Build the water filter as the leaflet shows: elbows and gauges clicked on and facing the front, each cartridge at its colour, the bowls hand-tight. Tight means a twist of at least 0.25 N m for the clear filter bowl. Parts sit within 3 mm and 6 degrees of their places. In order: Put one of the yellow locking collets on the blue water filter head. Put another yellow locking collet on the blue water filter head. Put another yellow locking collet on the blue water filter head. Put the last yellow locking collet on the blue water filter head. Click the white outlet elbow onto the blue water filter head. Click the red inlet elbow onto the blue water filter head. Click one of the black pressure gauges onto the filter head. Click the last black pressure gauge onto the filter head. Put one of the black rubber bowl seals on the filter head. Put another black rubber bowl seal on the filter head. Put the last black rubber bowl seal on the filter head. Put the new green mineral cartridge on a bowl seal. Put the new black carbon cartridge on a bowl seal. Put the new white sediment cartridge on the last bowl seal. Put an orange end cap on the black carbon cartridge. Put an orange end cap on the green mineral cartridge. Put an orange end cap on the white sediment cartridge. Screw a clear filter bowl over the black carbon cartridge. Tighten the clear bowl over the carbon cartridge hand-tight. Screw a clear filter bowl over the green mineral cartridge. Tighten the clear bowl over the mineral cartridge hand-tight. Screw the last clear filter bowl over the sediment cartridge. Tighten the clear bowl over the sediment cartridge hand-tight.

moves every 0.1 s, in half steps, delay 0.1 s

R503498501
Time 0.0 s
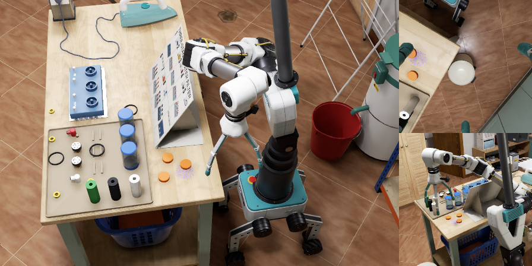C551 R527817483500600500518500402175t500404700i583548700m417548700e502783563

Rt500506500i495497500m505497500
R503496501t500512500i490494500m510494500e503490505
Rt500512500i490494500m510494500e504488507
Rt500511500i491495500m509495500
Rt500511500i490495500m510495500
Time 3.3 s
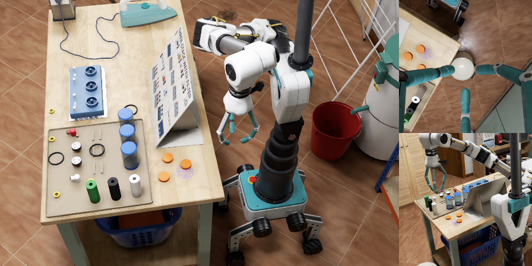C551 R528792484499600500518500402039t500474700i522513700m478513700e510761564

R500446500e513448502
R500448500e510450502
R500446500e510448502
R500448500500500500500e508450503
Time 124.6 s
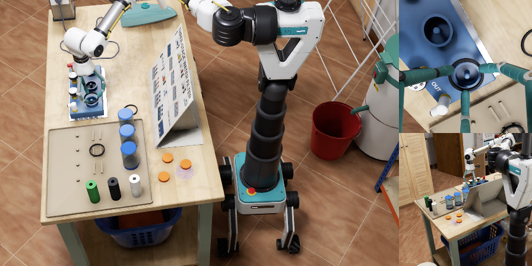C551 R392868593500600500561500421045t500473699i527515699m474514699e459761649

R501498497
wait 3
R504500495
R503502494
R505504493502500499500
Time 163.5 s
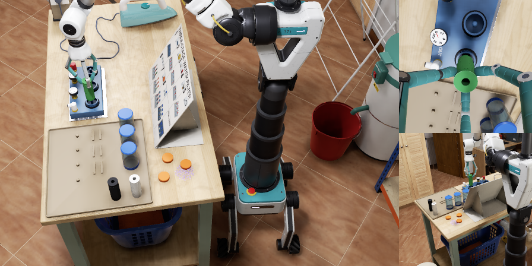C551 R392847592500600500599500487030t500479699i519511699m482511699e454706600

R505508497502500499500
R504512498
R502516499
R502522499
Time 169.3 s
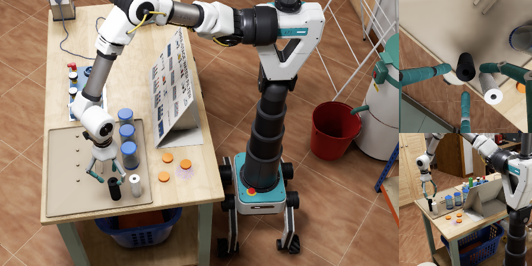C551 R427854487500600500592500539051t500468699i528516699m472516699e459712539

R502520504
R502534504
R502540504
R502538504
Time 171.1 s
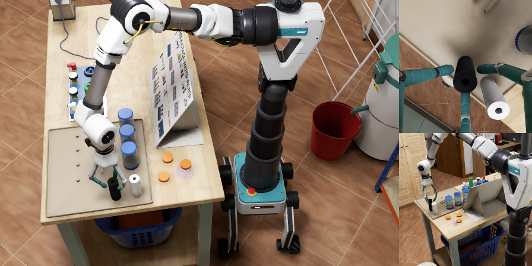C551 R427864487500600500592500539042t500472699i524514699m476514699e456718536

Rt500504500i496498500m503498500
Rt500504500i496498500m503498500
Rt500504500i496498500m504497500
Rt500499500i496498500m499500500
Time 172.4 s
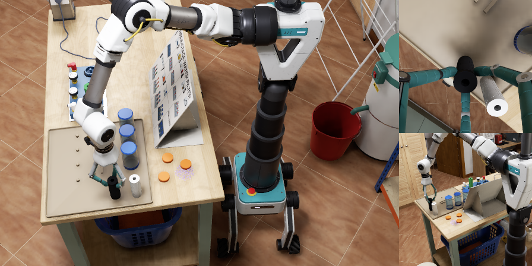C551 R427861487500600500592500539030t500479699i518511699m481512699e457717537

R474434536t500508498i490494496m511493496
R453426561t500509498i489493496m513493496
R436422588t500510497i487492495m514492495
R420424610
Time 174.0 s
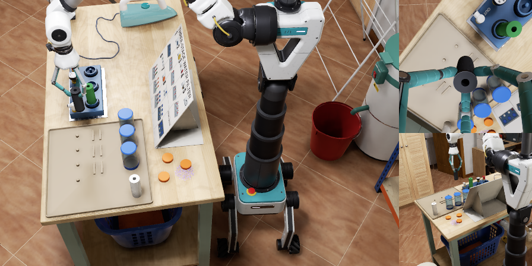C551 R389825562500600499592500539030t500479699i518510699m481512699e459699591

R485484673
R494498673e507520578
R501520669
R505546660
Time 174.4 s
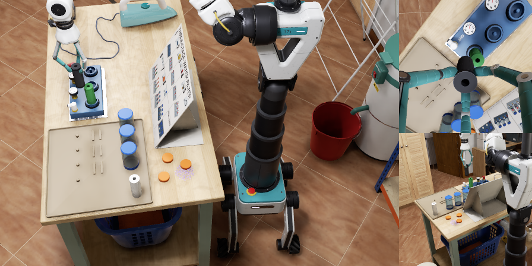C551 R387823590500600499592500539030t500479699i518510699m481512699e462700606

R508572636
R509592604
R510596567
R507586535
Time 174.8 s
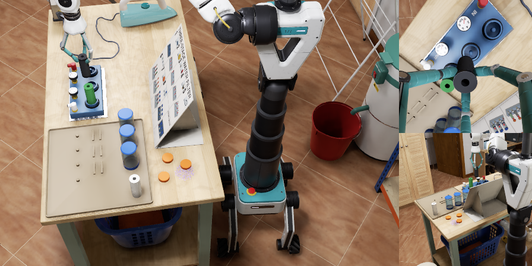C551 R388835612500600499592500539030t500479699i518510699m481512699e462706618

R504564516
R505544504
R504524500
R504514498
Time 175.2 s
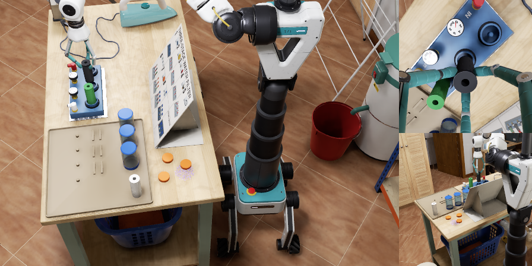C551 R388846615500600500592500539030t500479699i518510699m481512699e458713622

hold
hold
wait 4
R503496496
R503496494
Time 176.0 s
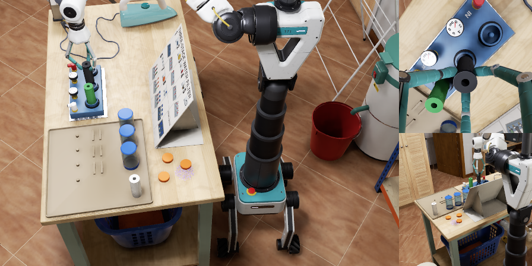C551 R388847615500600500592500539030t500479699i518510699m481512699e457714622

hold
hold
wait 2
R504500498
R505504497498500501500
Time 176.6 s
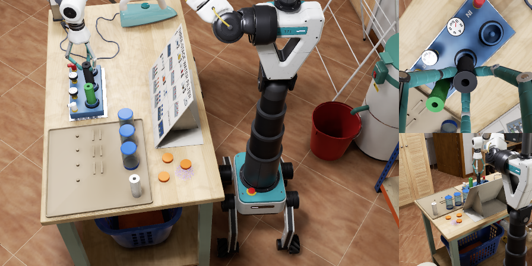C551 R388847614500600500592500539030t500479699i518510699m481512699e457714621

R505508497
R504512498
R504518498
R504524498
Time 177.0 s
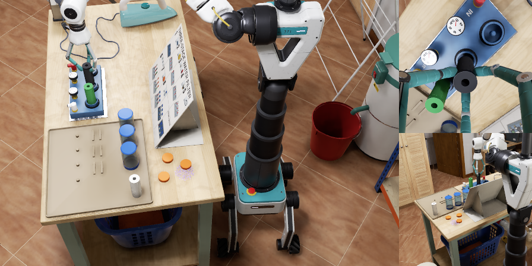C551 R388849614500600499592501539030t500479699i518510699m481512699e457714622

R504528498
R504528498
R504524498
R502516499
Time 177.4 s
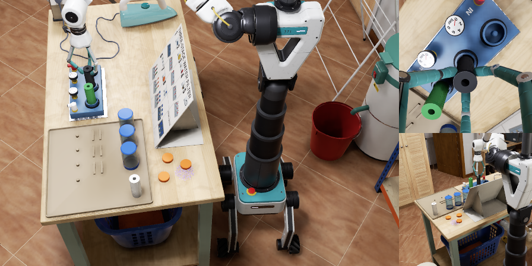C551 R388853614500600499592500539030t500479699i518510699m481512699e455717622

R502508499
hold
hold
hold
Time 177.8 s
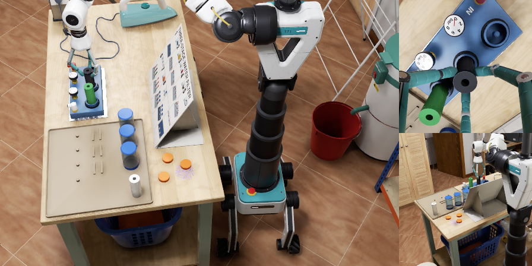C551 R388856614500600499592501539030t500479699i518510699m481512699e454719622

hold
Rt500507498i490495497m510493497
R504496498t500502499i497498499m503498499
Rt500499500i501500500m500501500
R504494498t500499500i501501500m499501500
R504492498t500499500i501501500m498501500
Rt500498500i502501500m498501500
R504488498t500495500i505503500m495502500
R504480498t500492500i508504500m494503500
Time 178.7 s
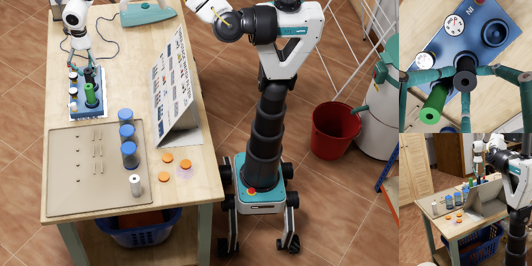C551 R388855614500600499592501539035t500476699i520512699m479513699e455718622

R502462499m495503500
R502440495i504502500
R504414478500498500500
R507396453500496500500
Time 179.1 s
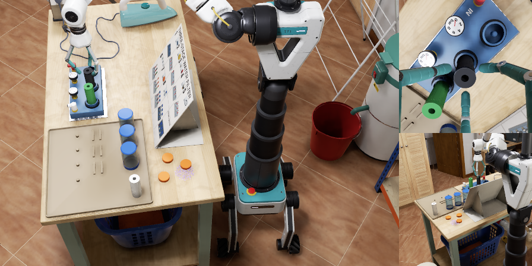C551 R388851614500600499592501539051t500468699i528516699m473516699e456715622

R509400414500490500500
R513418375500486500500
R519450348502484499500
R525478333502482499500
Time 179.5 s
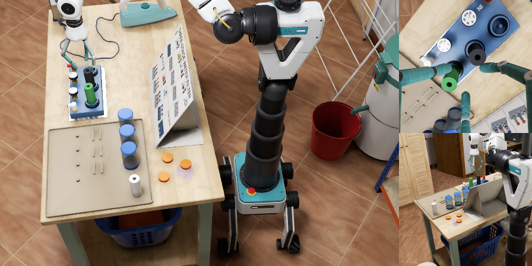C551 R389836604499600499590501543051t500468699i528516699m472516699e461706616

R532498329499482498500
R538510328499482498500
R546514331499482498500
R555514333500482500500
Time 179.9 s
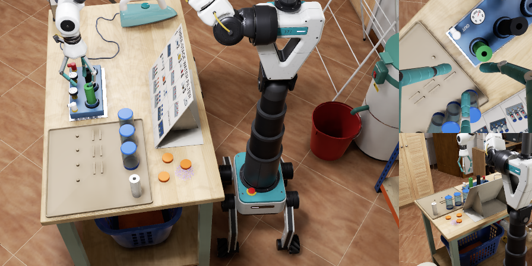C551 R393834577500600500586500551051t500468699i528516699m472516699e459702603

R562514334498482501500
R571514338498482501500
R577514342497482499500
R583516345499482498500
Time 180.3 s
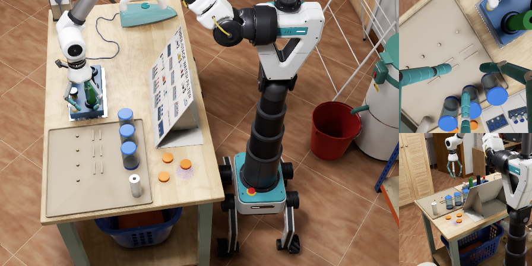C551 R401836550500600500580500560051t500468699i528516699m472516699e457701589

R588518350499482498500e492512403
R593518354500482500500
R600520359498482501500
R607522364497482499500
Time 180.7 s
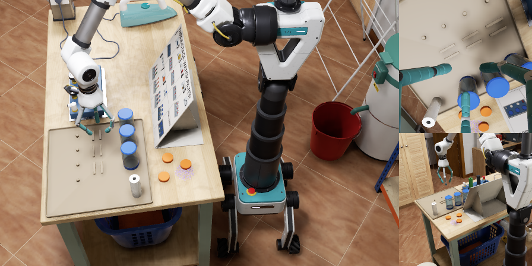C551 R414839526500600501574499567051t500468699i528516699m472516699e457701573

R613526371497482499500
R614530377497482499500
R609536389497482499500
R598538408499484498500
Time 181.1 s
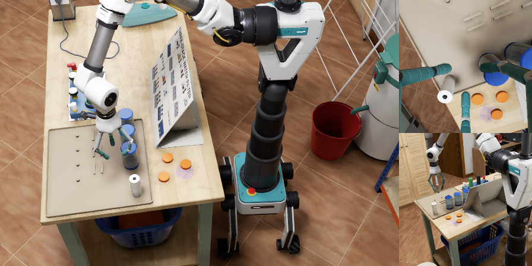C551 R431844504500600501567500575051t500468699i528516699m472516699e459702557

R576540433e492540438
R554540456497494499500e485540458
R531532477497496499500
R513522491
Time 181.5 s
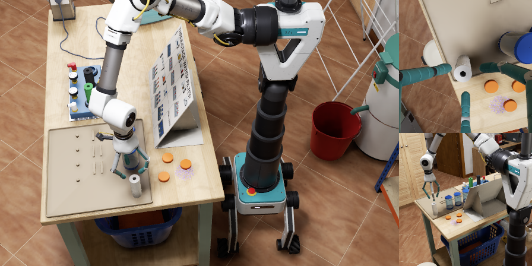C551 R445851491500600501561499579051t500468699i528516699m472516699e460706545

R506512499
hold
hold
hold
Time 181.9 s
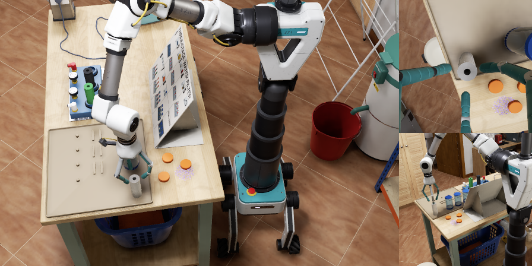C551 R446854489500600500560500580051t500468699i528516699m472516699e459709543

hold
hold
R502496504
R501496506
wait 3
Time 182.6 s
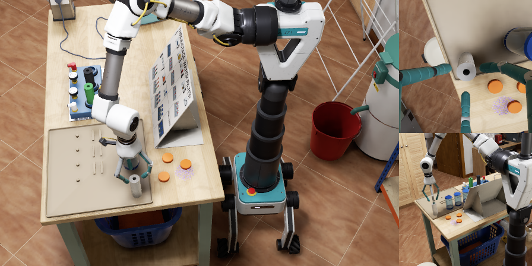C551 R446854489500600500560500580051t500468699i528516699m472516699e459709543

R502498504
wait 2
R502508504
R502520504
R502534504
R500540504
